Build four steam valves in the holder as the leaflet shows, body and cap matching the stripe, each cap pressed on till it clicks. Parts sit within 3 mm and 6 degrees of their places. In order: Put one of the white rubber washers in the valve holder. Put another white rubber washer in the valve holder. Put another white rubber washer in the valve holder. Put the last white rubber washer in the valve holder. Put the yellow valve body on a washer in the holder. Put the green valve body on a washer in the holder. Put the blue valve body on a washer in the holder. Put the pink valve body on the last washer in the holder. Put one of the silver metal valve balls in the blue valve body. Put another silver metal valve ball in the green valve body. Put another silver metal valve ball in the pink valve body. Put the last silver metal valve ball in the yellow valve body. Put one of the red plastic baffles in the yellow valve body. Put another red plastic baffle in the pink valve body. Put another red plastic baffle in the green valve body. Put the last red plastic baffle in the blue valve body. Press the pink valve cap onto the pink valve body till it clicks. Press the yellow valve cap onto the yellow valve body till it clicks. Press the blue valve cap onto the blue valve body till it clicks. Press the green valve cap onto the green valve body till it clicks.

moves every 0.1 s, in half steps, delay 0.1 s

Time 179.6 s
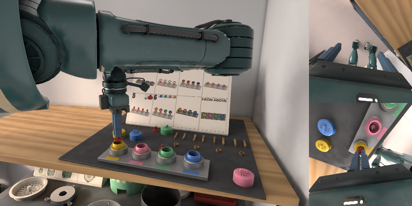C515 R469563390500600500539500408007e529501344 L347524377499600500596500527110e287486335

R499518498
R500514500
R500508500
R500504500500500500509
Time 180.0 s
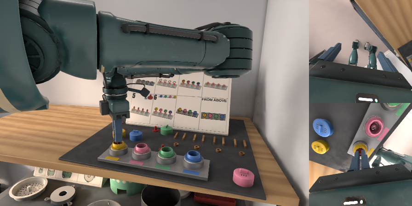C515 R469566390500600500539500408007e528502344 L347524377499600500596500527110e287486335

R500502500
hold
hold
R501498502
R500486506
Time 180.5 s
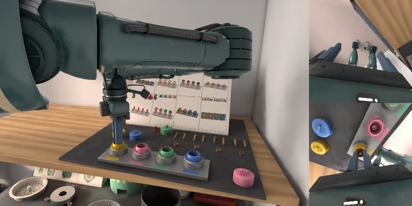C515 R469567390500600500539500408016e528502344 L347524377499600500596500527110e287486335

R497474516
R492474548
R487482581
R485492599
